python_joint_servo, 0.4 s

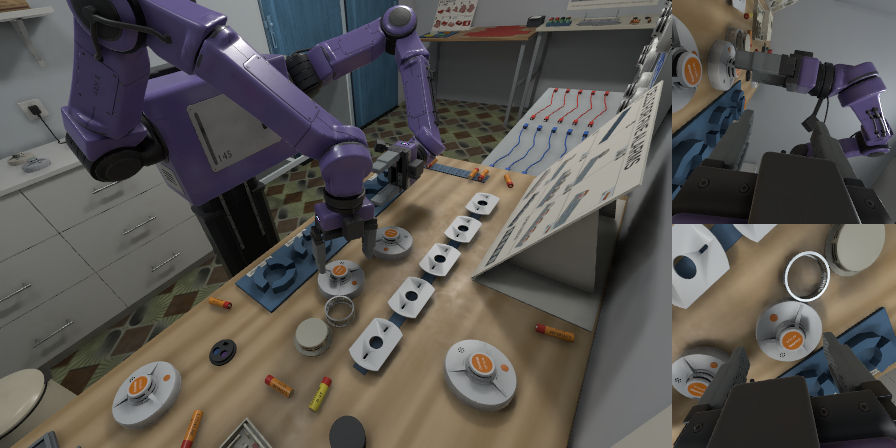R joints 142 -14 27 97 2 -58 78, 459 -40 70, -5 -11 -99, -40 -91 11, 89. L joints 123 57 22 115 57 -65 -36, 426 114 141, 4 -100 0, 0 0 100, 70. Torso joints 730. Base. Camera 770 -317 485, -59 51 -62, 72 68 -13
right.servo_j([2.480, -0.243, 0.469, 1.693, 0.036, -1.009, 1.361])
right.gripper.move(0.089)
left.servo_j([2.153, 0.998, 0.392, 2.009, 0.989, -1.135, -0.630])
left.gripper.move(0.070)
torso.move(0.730)
base.move(0.000, 0.000, 0.000)

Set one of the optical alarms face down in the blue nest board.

right.servo_j([2.391, -0.228, 0.475, 1.685, -0.074, -0.950, 1.408])
right.gripper.move(0.094)
left.servo_j([2.151, 0.998, 0.392, 2.008, 0.989, -1.136, -0.631])
